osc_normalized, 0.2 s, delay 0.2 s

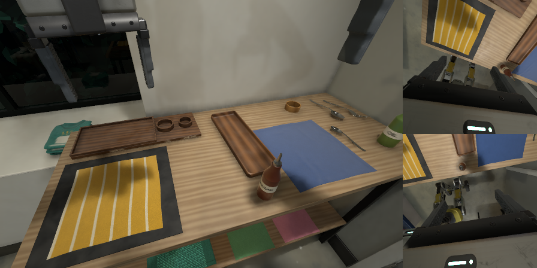R 262 -306 1184, 0 0 -100, 0 -100 0, 110. L 407 23 1121, 0 0 -100, 11 -99 0, 102. Base. Camera 121 -27 1238, 73 -24 -64, -31 -95 0

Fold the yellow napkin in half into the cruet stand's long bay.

[0.000, 0.000, 0.000, 0.000, 0.000, 0.000, -1.00, 0.021, 0.099, -0.100, -0.001, -0.002, 0.176, -0.69, 0.000, 0.000, 0.000]
